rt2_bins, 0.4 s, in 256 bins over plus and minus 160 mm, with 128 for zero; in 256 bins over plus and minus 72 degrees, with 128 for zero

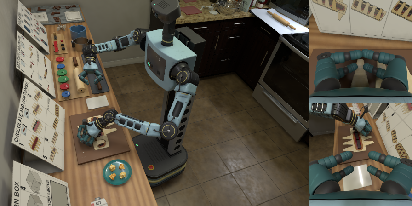R 459 -128 166, 31 81 -50, 93 -36 0, 29, tips 19 -23 109, 19 23 109, -19 23 109, -19 -23 109. L 630 112 31, 79 -14 -60, -17 -99 0, 0, tips 19 9 105, 19 -4 102, -19 -14 107, -19 13 107. Base. Camera 759 940 1076, -42 -59 -69, -86 51 8

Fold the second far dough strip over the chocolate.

0 128 128 128 128 128 128 189 128 128 128 128 128 128 128 128 128 128 128 128 124 129 143 128 126 127 255 128 128 128 128 128 128 128 128 128 128 128 128 128 128 128
